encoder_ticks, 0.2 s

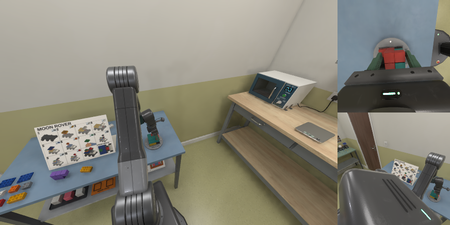R joints 16 49 97 -22 33 -80, 491 -238 85, -3 -21 -98, -99 14 0, 67. Torso joints 541. Base. Camera -91 -41 777, 70 -37 -60, -47 -89 0
2235,2611,3152,1795,2428,1141,67,541,0,0,2048

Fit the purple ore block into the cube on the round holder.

2233,2599,3154,1800,2437,1136,67,541,0,0,2048
